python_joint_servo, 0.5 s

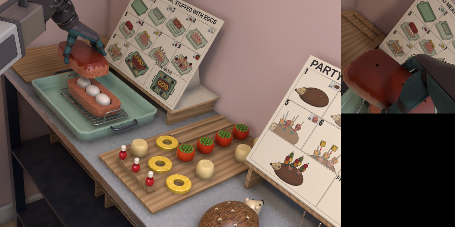R joints -40 99 92 -20 -68 36, 590 394 131, -1 1 -100, 99 11 -1, 91, tips 15 -8 122, 21 100 120, 4 97 123, -12 97 120, -28 100 99. Torso joints 605. Base. Camera 82 -802 731, 51 69 -52, 84 -53 12
arm.servo_j([-0.696, 1.725, 0.092, -0.351, -1.190, 0.631])
arm.gripper.move(0.091)
arm.move_thumb(0.015, -0.008, 0.122)
arm.move_index(0.021, 0.100, 0.120)
arm.move_middle(0.004, 0.097, 0.123)
arm.move_ring(-0.012, 0.097, 0.120)
arm.move_little(-0.028, 0.100, 0.099)
torso.move(0.605)
base.move(0.000, 0.000, 0.000)

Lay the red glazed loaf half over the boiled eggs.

arm.servo_j([-0.591, 1.733, 0.050, -0.296, -1.171, 0.521])
arm.gripper.move(0.076)
arm.move_thumb(0.015, 0.032, 0.121)
arm.move_index(0.020, 0.083, 0.123)
arm.move_middle(0.004, 0.084, 0.123)
arm.move_ring(-0.012, 0.091, 0.121)
arm.move_little(-0.028, 0.097, 0.101)
